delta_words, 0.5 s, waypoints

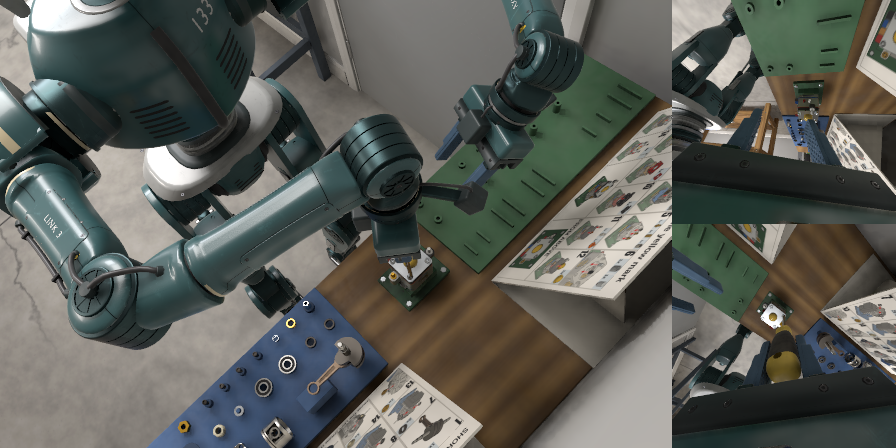R -49 647 266, -1 100 1, 6 1 -100, 33. L 28 728 400, -55 81 -20, 35 0 -94, 60. Base. Camera 888, -18 89 41, 98 20 0

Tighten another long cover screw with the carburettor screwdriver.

R left 3 down 2 away 2 tipright 1 close 33 L right 0 B500500500
